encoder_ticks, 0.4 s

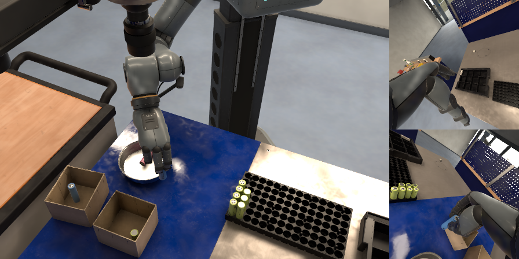R joints -16 30 25 123 38 -73 1, 445 -495 160, 10 -1 -100, 99 -13 10, 8, tips 16 34 123, 25 60 125, 6 58 125, -14 43 56. L joints 104 47 -67 78 -103 86 -127, 606 -1 479, 0 0 -100, -100 0 0, 96, tips 17 13 122, 29 -106 123, 6 -107 125, -18 -107 121. Torso joints 696. Camera 993 -623 841, -65 25 -71, 35 94 1
1867,2394,2334,3442,2479,1223,2059,8,16,34,123,25,60,125,6,58,125,-14,43,56,3232,2585,1289,2937,880,3028,609,96,17,13,122,29,-106,123,6,-107,125,-18,-107,121,696

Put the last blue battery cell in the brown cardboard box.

1854,2459,2461,3310,2618,1239,1932,0,19,58,114,24,47,120,6,46,119,-14,43,56,3232,2584,1288,2937,880,3028,609,96,17,13,122,29,-106,123,6,-107,125,-18,-107,121,696
